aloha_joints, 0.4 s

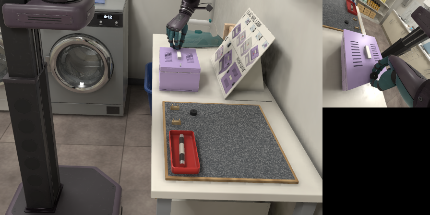R joints -13 86 52 55 -56 99 -170, 492 254 124, 0 0 -100, -65 -76 0, 21, tips 15 28 125, 24 63 126, 7 64 125, -10 41 66, -21 39 59. Torso joints 878. Base. Camera 369 -1260 685, 4 86 -50, 100 -1 5
[-0.232, 1.503, 0.904, 0.965, -0.977, 1.720, -2.971, 0.22, 0.015, 0.028, 0.125, 0.024, 0.063, 0.126, 0.007, 0.064, 0.125, -0.010, 0.041, 0.066, -0.021, 0.039, 0.059, 0.878, 0.000, 0.000, 0.000]

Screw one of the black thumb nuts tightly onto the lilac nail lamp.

[-0.087, 1.542, 0.982, 0.935, -0.732, 1.607, -2.441, 0.03, 0.016, 0.047, 0.119, 0.023, 0.056, 0.123, 0.006, 0.058, 0.122, -0.010, 0.041, 0.061, -0.020, 0.040, 0.055, 0.878, 0.000, 0.000, 0.000]
